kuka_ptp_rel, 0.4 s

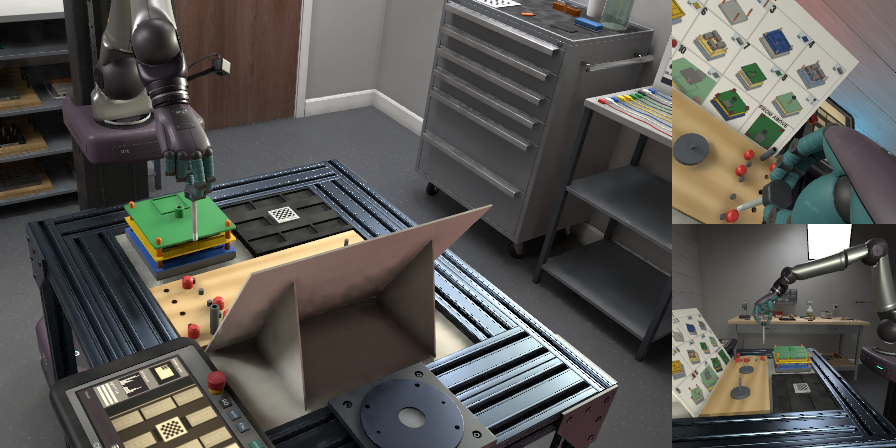R joints -6 25 -22 81 24 41 -25, 647 -63 1057, 0 -1 -100, 100 1 0, 21, tips 16 28 124, 24 63 125, 7 65 125, -10 43 56, -22 42 51. Torso joints 616. Base. Camera 1597 -443 1643, -69 49 -53, 53 84 9

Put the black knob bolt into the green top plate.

PTP_REL {A1 5.64, A2 -7.47, A3 5.38, A4 8.75, A5 5.50, A6 3.12, A7 -17.49}
GRIP(5.6)
